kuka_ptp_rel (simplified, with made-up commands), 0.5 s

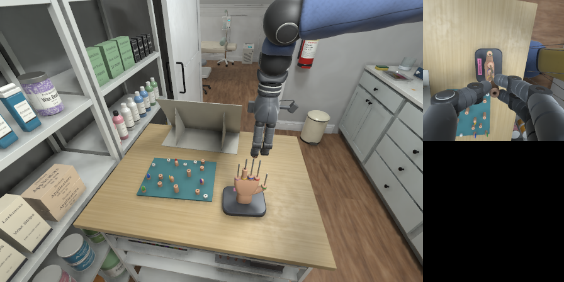R joints 129 38 -118 122 -71 29 0, 615 -170 1168, -9 3 -100, -98 16 9, 6, tips 0 -15 176, 15 10 176, -15 17 178. Torso joints 739. Camera 141 -8 1568, 79 -2 -61, -3 -100 0

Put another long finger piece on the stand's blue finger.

PTP_REL {A1 -3.04, A2 0.05, A3 -1.74, A4 1.04, A5 2.28, A6 -4.25, A7 0.84}
GRIP(0.0)
SET_torso({t1 1.1})
